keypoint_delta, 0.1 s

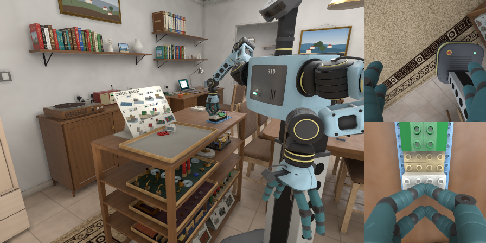R 212 353 1433, 1 100 2, 76 0 -65, 0, tips 18 -5 130, 19 4 129, -19 4 130, -19 -5 130. L 260 353 424, 0 100 0, -29 0 96, 112, tips 19 66 131, 19 -66 131, -19 -66 131, -19 66 131. Base. Camera 421, 0 27 96, 100 2 0

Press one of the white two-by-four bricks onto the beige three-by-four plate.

R500510503495499500502499494t500522486i500468479m500471479r500529479 L499498503500501499500500499 B500500500
